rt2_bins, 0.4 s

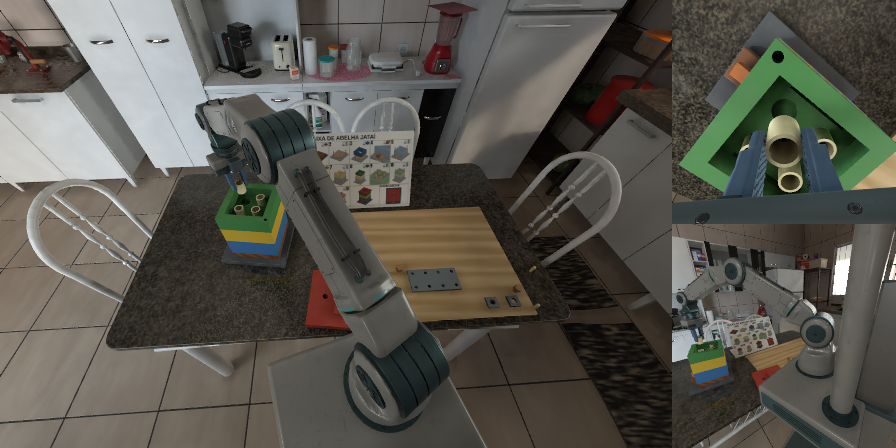R 689 205 268, 0 0 -100, 36 -93 0, 27. Base. Camera -4 125 838, 60 -21 -77, -33 -95 0

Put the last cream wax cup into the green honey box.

0 128 127 108 128 128 128 255 128 128 128
